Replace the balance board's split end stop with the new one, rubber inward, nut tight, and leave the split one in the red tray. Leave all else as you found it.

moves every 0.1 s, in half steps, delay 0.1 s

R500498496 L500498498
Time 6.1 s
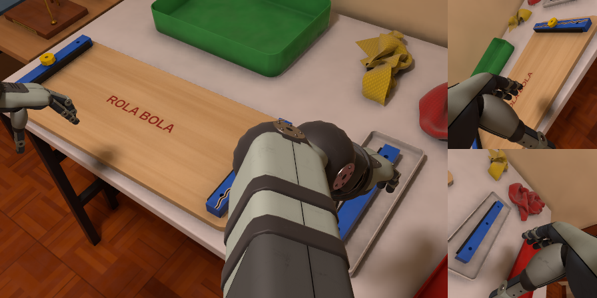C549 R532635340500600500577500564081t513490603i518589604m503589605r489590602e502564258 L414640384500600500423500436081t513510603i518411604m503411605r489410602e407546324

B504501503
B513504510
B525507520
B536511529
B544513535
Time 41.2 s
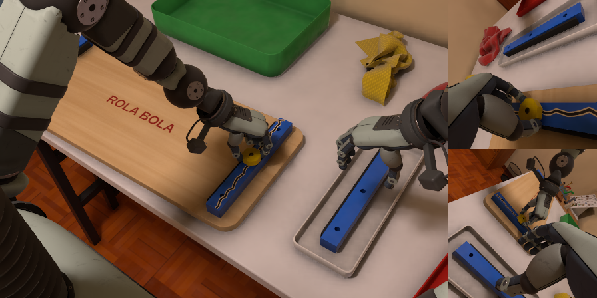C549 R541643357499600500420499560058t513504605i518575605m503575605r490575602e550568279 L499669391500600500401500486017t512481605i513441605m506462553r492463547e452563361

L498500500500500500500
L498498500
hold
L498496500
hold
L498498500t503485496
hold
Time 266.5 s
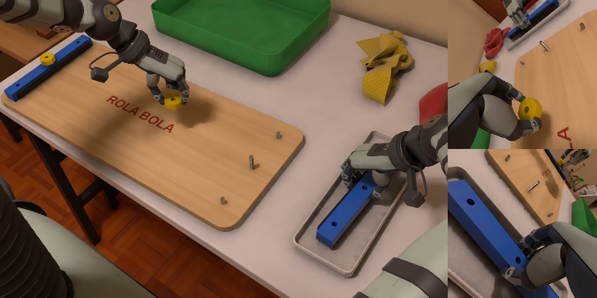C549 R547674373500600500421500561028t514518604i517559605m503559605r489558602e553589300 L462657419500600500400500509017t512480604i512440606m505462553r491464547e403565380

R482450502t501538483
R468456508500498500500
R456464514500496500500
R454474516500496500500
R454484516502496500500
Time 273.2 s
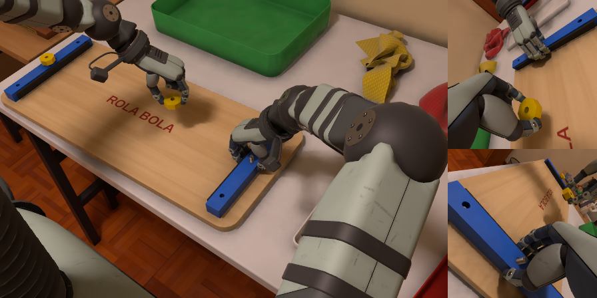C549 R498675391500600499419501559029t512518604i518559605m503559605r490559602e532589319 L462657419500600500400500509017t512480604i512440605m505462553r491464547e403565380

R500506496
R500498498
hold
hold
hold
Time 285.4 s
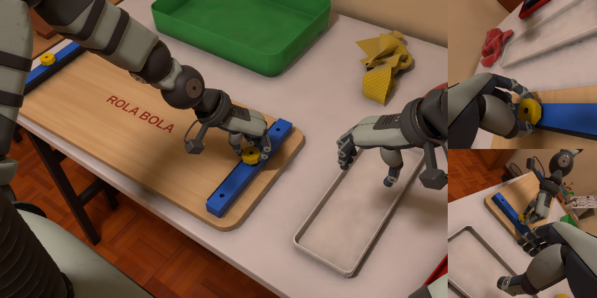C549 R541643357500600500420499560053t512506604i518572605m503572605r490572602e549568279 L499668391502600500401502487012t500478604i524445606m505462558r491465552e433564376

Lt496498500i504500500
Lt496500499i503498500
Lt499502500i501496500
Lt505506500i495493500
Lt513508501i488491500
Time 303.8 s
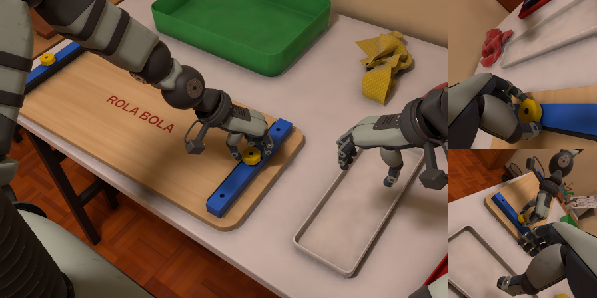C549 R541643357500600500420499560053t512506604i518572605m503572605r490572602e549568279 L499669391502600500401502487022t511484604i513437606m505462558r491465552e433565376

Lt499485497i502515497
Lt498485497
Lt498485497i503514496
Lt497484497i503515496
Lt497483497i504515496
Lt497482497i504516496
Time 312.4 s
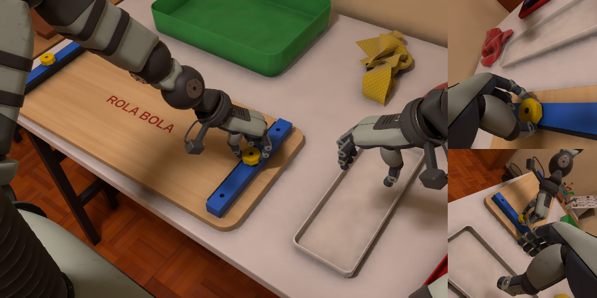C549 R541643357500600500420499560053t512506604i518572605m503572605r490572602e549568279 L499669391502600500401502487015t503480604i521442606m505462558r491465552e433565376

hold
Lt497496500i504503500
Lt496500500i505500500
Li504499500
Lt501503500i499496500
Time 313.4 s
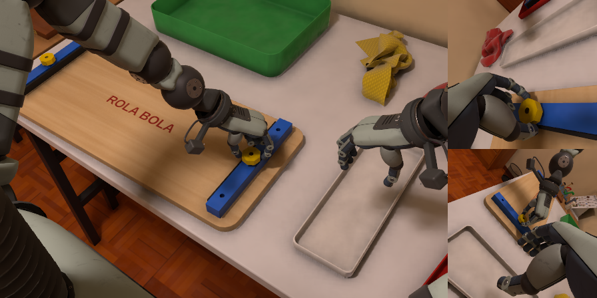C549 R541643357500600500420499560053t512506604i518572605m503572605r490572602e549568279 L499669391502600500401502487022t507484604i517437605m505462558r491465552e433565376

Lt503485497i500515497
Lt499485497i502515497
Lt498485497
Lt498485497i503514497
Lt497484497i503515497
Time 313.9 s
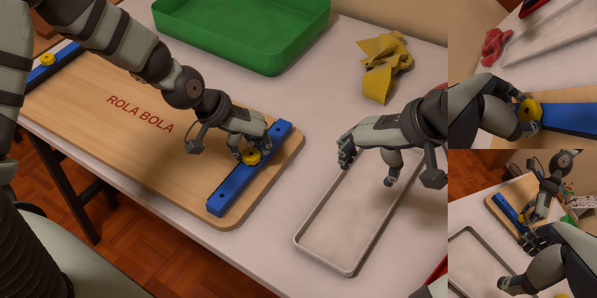C549 R541643357500600500420499560053t512506604i518572605m503572605r490572602e549568279 L499669391502600500401502487018t510482604i513440605m505462558r491465552e433565376

Lt497483497i504515496
Lt497482497i504516496
Lt498481497i504517496
Lt499481498
Lt501481498i499517496
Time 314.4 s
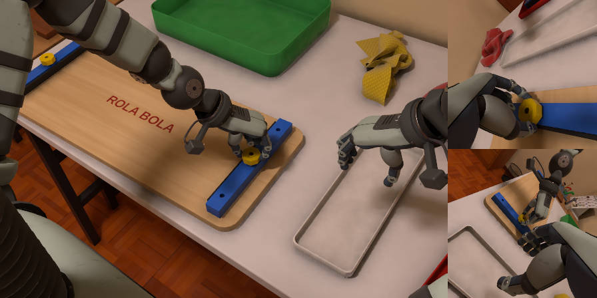C549 R541643357500600500420499560053t512506604i518572605m503572605r490572602e549568279 L499669391502600500401502487014t502479604i522443606m505462558r491465552e433565376

Lt496495500i503504500
Lt496498500i504501500
Lt496500499i504499500
Lt499502500i501497500
Lt505506500i495493499
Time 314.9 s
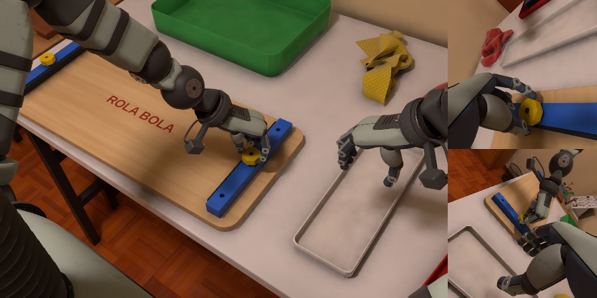C549 R541643357500600500420499560053t512506604i518572605m503572605r490572602e549568279 L499669391502600501401502487010t494476604i529446606m505462558r491465552e433565376

L498500498t513508501i488491500
Lt517507500i485493500
Lt514503500i488498500
Lt508495499i494506499
Lt503488498i498513498
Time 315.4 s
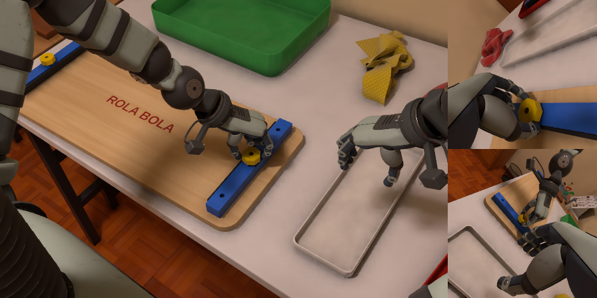C549 R541643357500600500420499560053t512506604i518572605m503572605r490572602e549568279 L499669391502600500401502487022t509484605i515436606m505462558r491465552e433565376

Lt502484497i501516497
Lt499485497
Lt498485497i503514497
Lt497485497i503515497
Lt497484497i505515496
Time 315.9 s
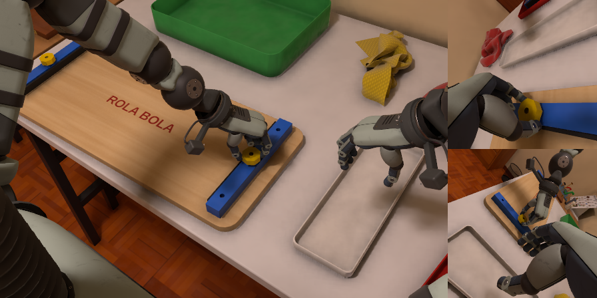C549 R541643357500600500420499560053t512506604i518572605m503572605r490572602e549568279 L499669391502600500401502487018t510481605i513440606m505462558r491465552e433565376

Lt497483497i505516496
Lt497482497i504516496
Lt499481498i502517496
Lt501481498
Li498516496
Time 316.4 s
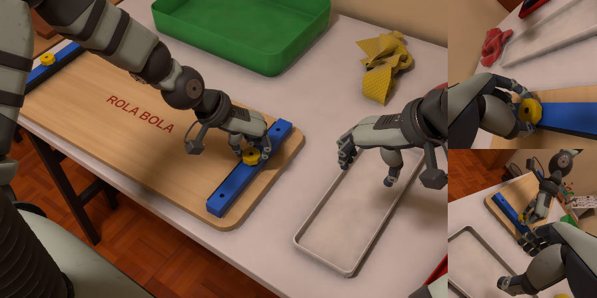C549 R541643357500600500420499560053t512506604i518572605m503572605r490572602e549568279 L499669391502600500401502487013t501479604i523444606m505462558r491465552e433565376

Lt496497500i503502500
Lt495500499i504499500
Lt497501500i503498500
Lt502504500i497494500
Lt510508501i490492500
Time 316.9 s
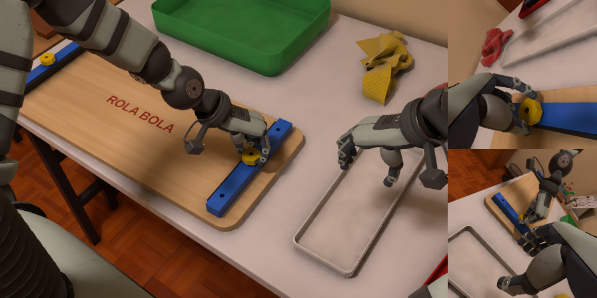C549 R541643357500600500420499560053t512506604i518572605m503572605r490572602e549568279 L499669391502600500401502487010t493477604i530445606m505462558r491465552e433565376

Lt516508500i485492500
Lt515505500i486496500
Lt510498499i492502499
Lt505490498i497510498
Lt502485497i500515497
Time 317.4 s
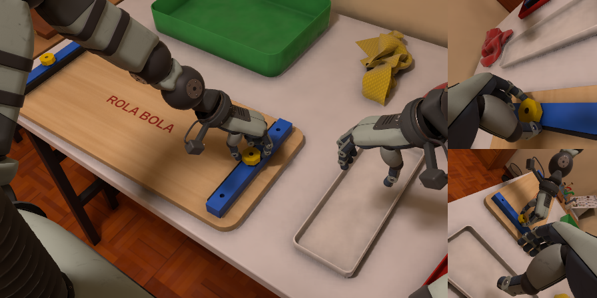C549 R541643357500600500420499560053t512506604i518572605m503572605r490572602e549568279 L499669391502600500401502487021t510484605i513437606m505462558r491465552e433565376

Lt499485497i502515497
hold
Lt498485497i503515497
Lt498484497i504515497
Lt497483497i505516496
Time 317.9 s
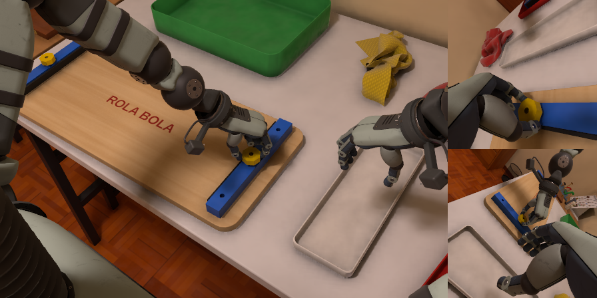C549 R541643357500600500420499560053t512506604i518572605m503572605r490572602e549568279 L499669391502600500401502487018t509481604i514440605m505462558r491465552e433565376

Lt497482497i504516496
Lt498481498i503517496
Lt500481498
Lt502481498i499517496
Lt497496500i503503500
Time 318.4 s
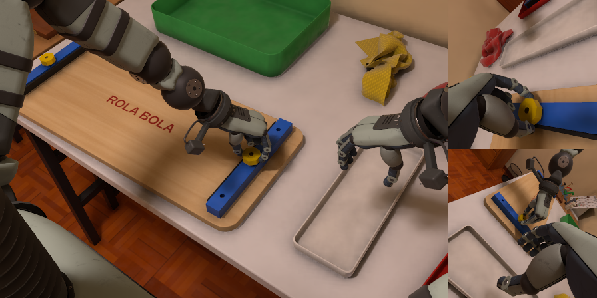C549 R541643357500600500420499560053t512506604i518572605m503572605r490572602e549568279 L499669391502600500401502487012t499477604i525444606m505462558r491465552e433565376

Lt496499500i504500500
Lt496501499i503498500
Lt500503500i500496500
Lt507506500i494493500
Lt514508501i487492500
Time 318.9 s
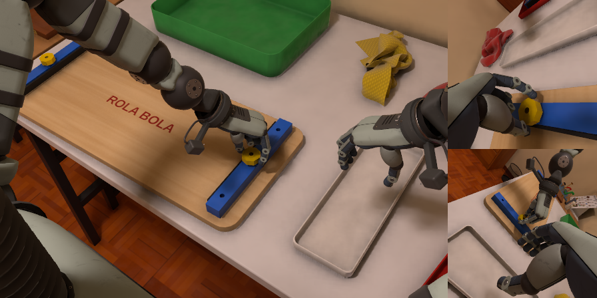C549 R541643357499600500420499560053t512506604i518572605m503572605r490572602e549568279 L499669391502600500401502487011t493477604i530444606m505462558r491465552e433565376

Lt516507500i484493500
Lt512502499i489499499
Lt507493499i495508499
Lt503486498i499515498
Lt502484497i501515497
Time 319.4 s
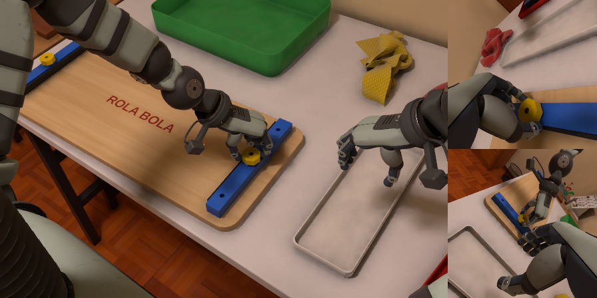C549 R541643357500600500420499560053t512506604i518572605m503572605r490572602e549568279 L499669391502600500401502487021t511483604i513438605m505462558r491465552e433565376

Lt499485497i502515497
Lt498485497
Lt497485497i504515496
Lt496484497i504515496
Lt497482497i505516496
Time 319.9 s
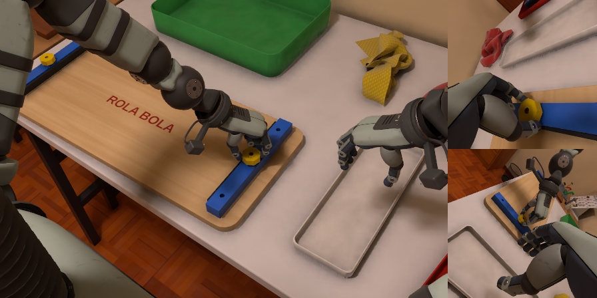C549 R541643357500600500420499560053t512506604i518572605m503572605r490572602e549568279 L499669391502600500401502487018t509481604i514440606m505462558r491465552e433565376

Lt497481497i503516496
Lt499481498i502517496
Lt501481498i500517496
hold
Lt496497500i504502500
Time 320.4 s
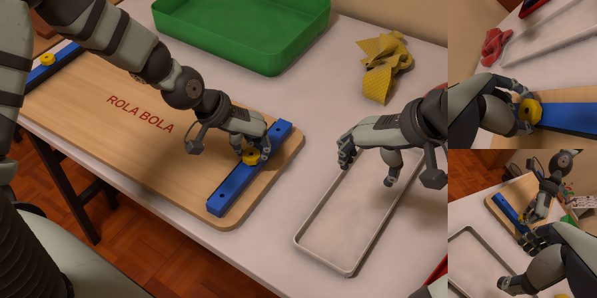C549 R541643357500600500420499560053t512506604i518572605m503572605r490572602e549568279 L499669391502600500401502487011t499477605i525445606m505462558r491465552e433565376

Lt495500499i504499500
Lt497502500i502497500
Lt503505500i496494500
Lt511508501i489492500
Lt517508500i485492500
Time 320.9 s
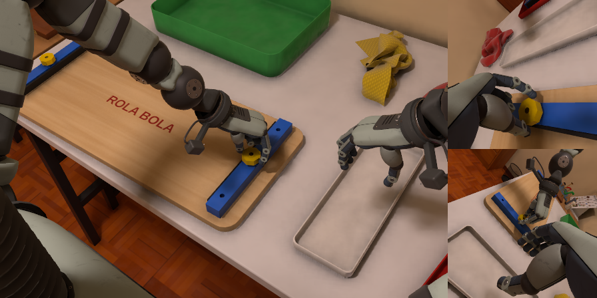C549 R541643357499600500420499560053t512506604i518572605m503572605r490572602e549568279 L499669391502600500401502487013t494478604i529443606m505462558r491465552e433565376

Lt514504500i487497500
Lt509497499i493504499
Lt504488498i498512498
Lt503484497i501516497
Lt499485497
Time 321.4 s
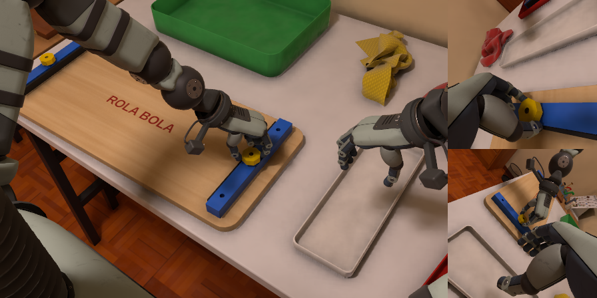C549 R541643357500600500420499560053t512506604i518572605m503572605r490572602e549568279 L499669391502600500401502487020t511483604i513439605m505462558r491465552e433565376

Lt498485497i502515497
Li503515497
Lt497484497i504515496
Lt497483497i505516496
Lt497482497i505516496
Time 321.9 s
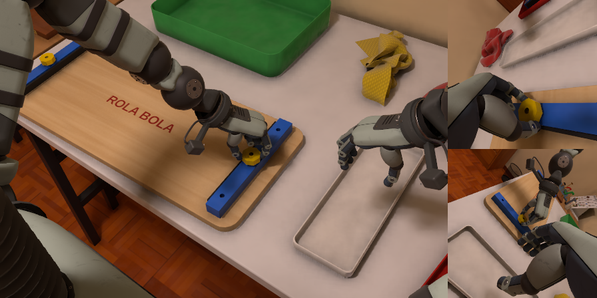C549 R541643357500600500420499560053t512506604i518572605m503572605r490572602e549568279 L499669391502600500401502487018t508481604i515440606m505462558r491465552e433565376

Lt498481498i503517496
Lt500481498i501517496
Lt502481498i498517496
Lt496496500i503503500
Lt496500500i504499500
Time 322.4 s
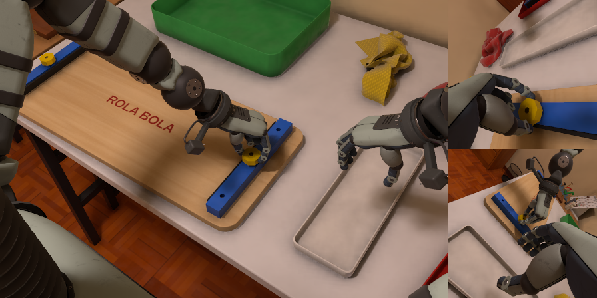C549 R541643357500600500420499560053t512506604i518572605m503572605r490572602e549568279 L499669391502600500401502487010t497476604i527446606m505462558r491465552e433565376

Lt497501499
Lt501503500i499495500
Lt508507500i492492499
Lt515508501i486492500
Lt516507500i485494500
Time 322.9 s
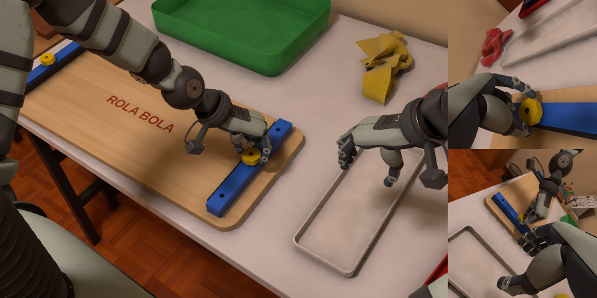C549 R541643357499600500420499560053t512506604i518572605m503572605r490572602e549568279 L499669391502600500401502487015t496479604i527442606m505462558r491465552e433565376

Lt511500500i490501500
Lt506492498i496509498
Lt503485497i500515497
Lt499484497i502516497
Lt498485497
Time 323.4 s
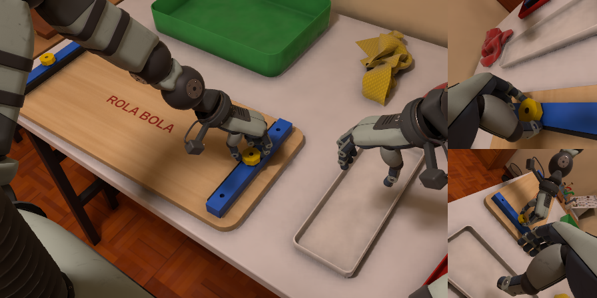C549 R541643357500600500420499560053t512506604i518572605m503572605r490572602e549568279 L499669391502600500401502487019t511482604i513439605m505462558r491465552e433565376

Lt498485497i503515497
Lt497484497i503515496
Lt497483497i504516496
Lt497482497i504516496
Lt498481497i503517496
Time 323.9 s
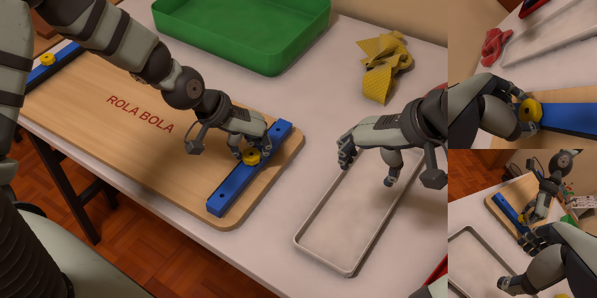C549 R541643357500600500420499560053t512506604i518572605m503572605r490572602e549568279 L499669391502600500401502487017t507481604i517441606m505462558r491465552e433565376

Lt500481498i502517496
Lt501481498i499517496
Lt496495500i503504500
L500500498t496498500i504501500
Lt496500499i504499500
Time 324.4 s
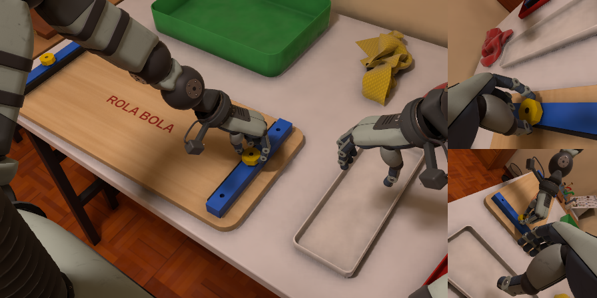C549 R541643357500600500420499560053t512506604i518572605m503572605r490572602e549568279 L499669391502600500401502487010t497477604i527445606m505462558r491465552e433565376

Lt499501500i502497500
Lt505505500i495493500
Lt513508500i488492499
Lt517507500i484493500
Lt513503500i487498500
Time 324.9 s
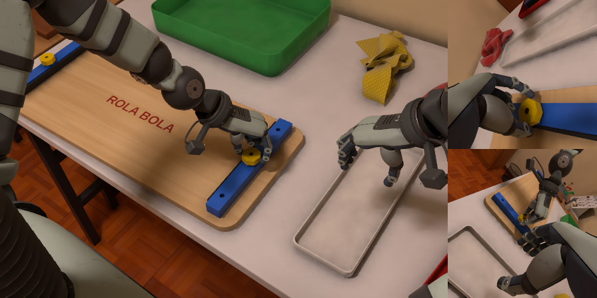C549 R541643357499600500420499560053t512506604i518572605m503572605r490572602e549568279 L499669391502600500401502487017t498481605i525440606m505462558r491465552e433565376

Lt507495499i493506499
Lt504487498i499514498
Lt502484497i501516497
Lt499485497i502515497
Lt498485497i503514497
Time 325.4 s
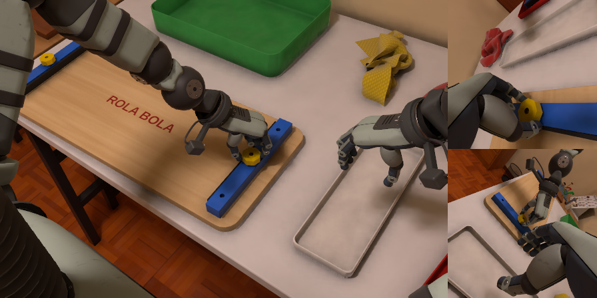C549 R541643357500600500420499560053t512506604i518572605m503572605r490572602e549568279 L499669391502600500401502487019t511482604i512440606m505462558r491465552e433565376

Lt498484497i504515496
Lt497483497i504515496
Lt497482497i504516496
Lt498481497i504516496
Lt499481498i503517496
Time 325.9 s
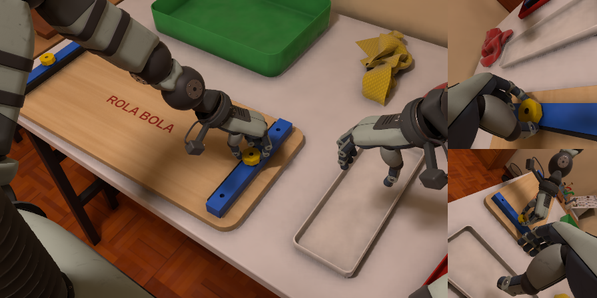C549 R541643357500600500420499560053t512506604i518572605m503572605r490572602e549568279 L499669391502600500401502487017t505481605i517441606m505462558r491465552e433565376

Lt501481498i501517496
Lt503481498i498516496
Lt496496500i503502500
Lt496500500i504499500
Lt497501500i503498500
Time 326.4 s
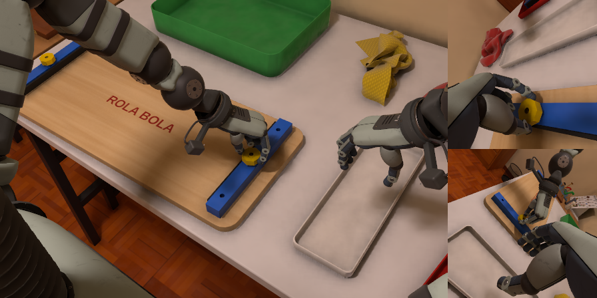C549 R541643357500600500420499560053t512506604i518572605m503572605r490572602e549568279 L499669391502600500401502487009t496476604i527446606m505462558r491465552e433565376

Lt502504500i498494500
Lt510507501i491492500
Lt516508501i485492500
Lt516505500i486496500
Lt510498499i491502499
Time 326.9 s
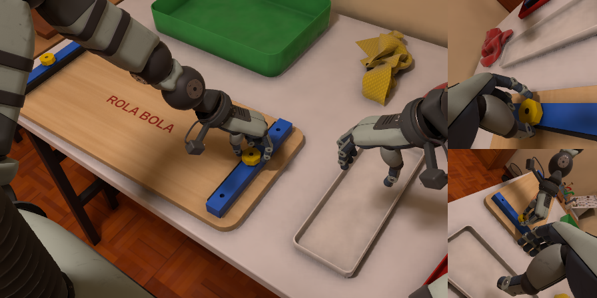C549 R541643357499600500420499560053t512506604i518572605m503572605r490572602e549568279 L499669391502600500401502487020t502483605i521438606m505462558r491465552e433565376

Lt505490498i497510498
Lt502484497i500515497
Lt499485497i502515497
Lt498485497
Lt498485497i504515497
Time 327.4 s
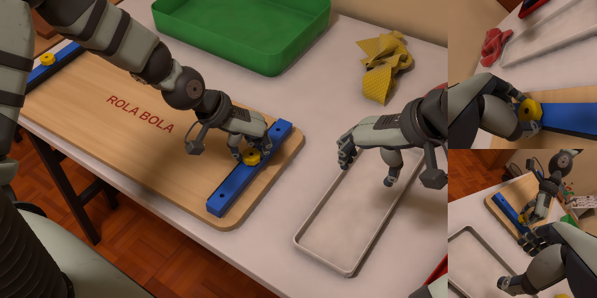C549 R541643357500600500420499560053t512506604i518572605m503572605r490572602e549568279 L499669391502600500401502487018t510482604i512440605m505462558r491465552e433565376

Lt497484497
Lt497483497i504515496
Lt498482497i504516496
Lt498481498i503516496
Lt500480498i502517496
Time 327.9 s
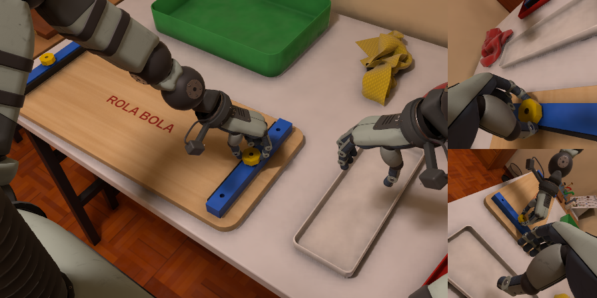C549 R541643357500600500420499560053t512506604i518572605m503572605r490572602e549568279 L499669391502600500401502487016t504481604i519442606m505462558r491465552e433565376

Li499516496
Lt497495500i504503500
Lt496499499i504500500
Lt496500499i503498500
Lt500502500i500496500
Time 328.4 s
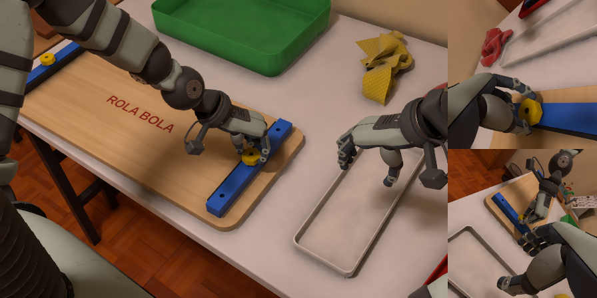C549 R541643357500600500420499560053t512506604i518572605m503572605r490572602e549568279 L499669391502600500401502487010t495477605i528446606m505462558r491465552e433565376

Lt506506500i493492500
Lt514508501i487492500
Lt516507500i484493500
Lt512501500i489499500
Lt507493499i495507499
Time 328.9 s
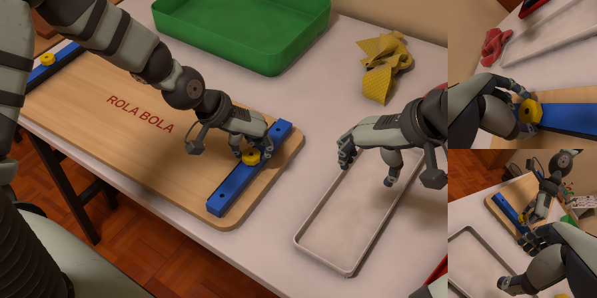C549 R541643357500600500420499560053t512506604i518572605m503572605r490572602e549568279 L499669391502600500401502487022t505484605i518437606m505462558r491465552e433565376

Lt503486497i500515497
Lt502484497i501516497
Lt499485497i502515497
Lt498485497i503515497
Lt498484497i504515496
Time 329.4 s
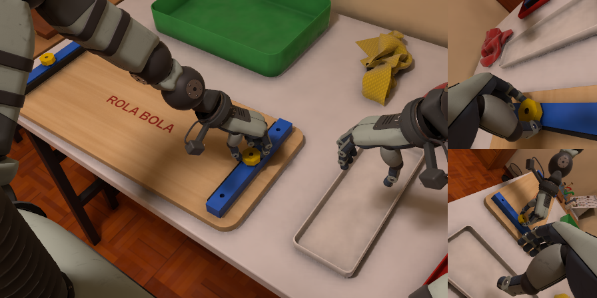C549 R541643357500600500420499560053t512506604i518572605m503572605r490572602e549568279 L499669391502600500401502487018t510482604i512440606m505462558r491465552e433565376

Lt497483497i504515496
Lt497482497i504516496
Lt498481497i504516496
Lt499480498i502517496
Li500517496
